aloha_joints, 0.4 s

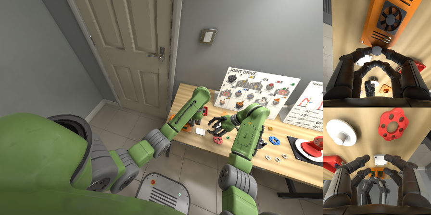R joints 10 -3 57 60 142 157 -66, 517 -161 61, -1 46 -89, -100 -3 0, 31, tips 19 -24 147, 18 24 146, -18 23 146, -18 -23 147. L joints -27 12 48 57 61 -146 -71, 527 -41 60, 4 -7 -100, 93 38 1, 18, tips 18 16 146, 18 -18 146, -18 -5 145, -18 4 146. Torso joints 626. Base. Camera 106 25 686, 58 22 -79, 35 -94 0
[-0.469, 0.201, 0.833, 0.986, 1.070, -2.547, -1.244, 0.14, 0.018, 0.016, 0.146, 0.018, -0.018, 0.146, -0.018, -0.005, 0.145, -0.018, 0.004, 0.146, 0.175, -0.051, 0.999, 1.040, 2.483, 2.736, -1.160, 0.25, 0.019, -0.024, 0.147, 0.018, 0.024, 0.146, -0.018, 0.023, 0.146, -0.018, -0.023, 0.147, 0.626, 0.000, 0.000, 0.000]

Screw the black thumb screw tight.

[-0.467, 0.203, 0.813, 1.015, 1.145, -2.611, -1.523, 0.02, 0.019, -0.016, 0.128, 0.015, 0.024, 0.119, -0.018, 0.033, 0.115, -0.018, -0.036, 0.113, 0.175, -0.054, 1.001, 1.042, 2.482, 2.737, -1.161, 0.25, 0.019, -0.024, 0.147, 0.018, 0.024, 0.147, -0.018, 0.023, 0.146, -0.018, -0.023, 0.146, 0.626, 0.000, 0.000, 0.000]
